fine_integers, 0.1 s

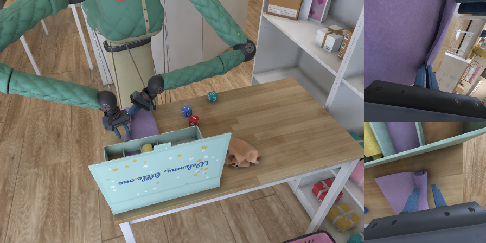R 534 -235 37, 2 17 -99, -15 -97 -17, 33. L 397 -166 23, -11 -72 -68, -10 -68 73, 5. Base. Camera 1492 -335 962, -67 28 -68, 42 91 -4
53382,-23461,3686,-29598,2270,-120,3286,39656,-16619,2315,23172,-1777,-819,538,0,0,0

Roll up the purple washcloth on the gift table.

53279,-23809,2439,-29474,2269,-194,2816,39605,-16587,2387,23170,-1775,-817,692,-3,-4,-4
